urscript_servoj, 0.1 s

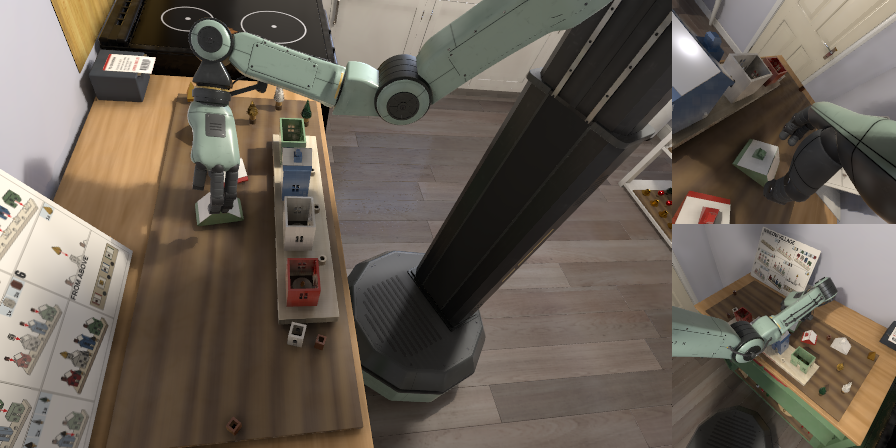R joints 34 32 68 39 -102 -106, 629 -214 95, 20 -4 -98, 23 97 0, 74, tips 20 9 149, 31 102 150, 8 103 150, -13 48 80. Torso joints 755. Base. Camera 765 324 695, -41 -47 -78, -86 49 15
servoj([0.5867, 0.5655, 1.1938, 0.6890, -1.7742, -1.8565])
rq_move(90)
set_thumb([0.020, 0.009, 0.149])
set_index([0.031, 0.102, 0.150])
set_middle([0.008, 0.103, 0.150])
set_ring([-0.013, 0.048, 0.080])
set_torso([0.755])
set_base([0.000, 0.000, 0.0000])

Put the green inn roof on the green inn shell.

servoj([0.5870, 0.5543, 1.1279, 0.6795, -1.7067, -1.9061])
set_thumb([0.020, 0.010, 0.149])
set_index([0.031, 0.103, 0.150])
